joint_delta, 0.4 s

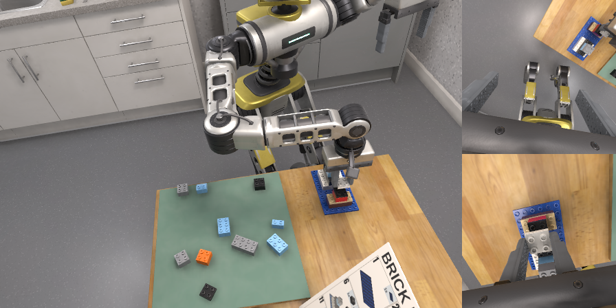R joints 85 32 -85 94 -94 92 86, 466 -117 104, 0 0 -100, -41 -91 0, 31. L joints 131 30 -91 93 -53 106 -117, 370 105 386, 0 0 -100, -9 -100 0, 110. Torso joints 322. Base. Camera 851 -563 823, -65 25 -72, 48 87 -13

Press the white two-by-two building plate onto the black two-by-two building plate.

R492500496499492492500471 B500500500
